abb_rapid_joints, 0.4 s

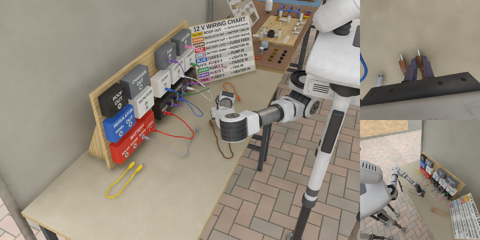R joints -65 97 108 137 109 48 157, 621 -80 15, 26 -35 -90, -80 -59 0, 16. Torso joints 662. Base. Camera 145 1166 1051, 39 -69 -61, -88 -46 -4
MoveAbsJ [-65.4,97.5,107.6,136.8,108.6,48.1,156.6], vmax, fine, tool0;
g_MoveTo 15.7;
Set_torso [661.6];
Set_base [0.0,0.0,0.0];

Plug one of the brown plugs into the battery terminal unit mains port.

MoveAbsJ [-66.2,101.7,101.7,137.4,100.4,50.1,156.7], vmax, fine, tool0;
g_MoveTo 0.0;
